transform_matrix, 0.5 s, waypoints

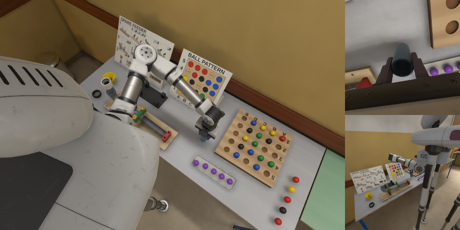R 514 -289 854, 0 0 -100, -26 -97 0, 39. Base. Camera 129 -273 1770, 42 18 -89, 37 -93 -1
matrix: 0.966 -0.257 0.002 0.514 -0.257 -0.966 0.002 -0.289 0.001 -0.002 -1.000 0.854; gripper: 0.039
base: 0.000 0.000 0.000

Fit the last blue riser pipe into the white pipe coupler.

matrix: 0.967 -0.255 -0.002 0.522 -0.255 -0.967 0.004 -0.110 -0.003 -0.004 -1.000 0.935; gripper: 0.029
